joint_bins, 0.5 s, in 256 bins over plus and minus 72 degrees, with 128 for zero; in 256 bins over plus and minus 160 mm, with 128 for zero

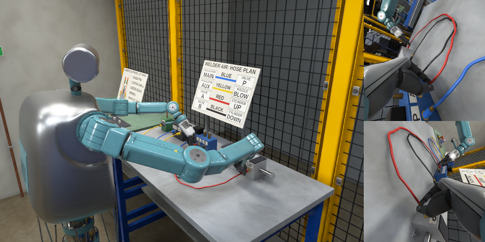R joints 69 39 -53 53 100 -67 -100, 639 -300 901, 42 0 -91, -1 100 -1, 0, tips 17 36 124, 16 55 125, 6 44 64. L joints 77 17 -70 55 92 -56 -69, 636 58 900, 31 0 -95, 0 100 0, 0, tips 19 -34 126, 22 -51 126, 6 -44 63. Torso joints 301. Base. Camera -194 -1062 1534, 53 78 -34, 82 -57 -2

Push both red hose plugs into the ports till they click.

132 122 128 116 128 126 122 0 128 128 128 128 128 128 128 129 127 130 123 130 116 130 126 121 0 128 128 128 128 128 128 128 128 128 128 128 128 128
